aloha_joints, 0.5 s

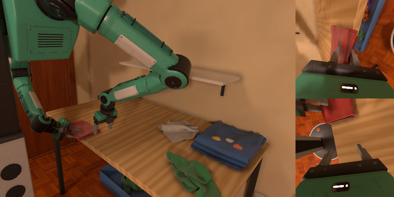R joints 52 32 -117 112 32 -47 13, 297 -48 96, 1 34 -94, 100 0 1, 80. L joints 1 33 -92 94 -60 -77 26, 236 140 20, 84 1 -55, -55 0 -84, 34. Torso joints 879. Base. Camera -223 -848 584, 69 65 -32, 69 -72 4
[0.013, 0.579, -1.614, 1.640, -1.046, -1.338, 0.455, 0.31, 0.912, 0.556, -2.043, 1.953, 0.559, -0.820, 0.232, 0.73, 0.879, 0.000, 0.000, 0.000]

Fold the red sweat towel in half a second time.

[0.054, 0.643, -1.551, 1.817, -0.655, -1.249, 0.222, 0.18, 0.912, 0.556, -2.043, 1.953, 0.559, -0.820, 0.232, 0.73, 0.879, 0.000, 0.000, 0.000]
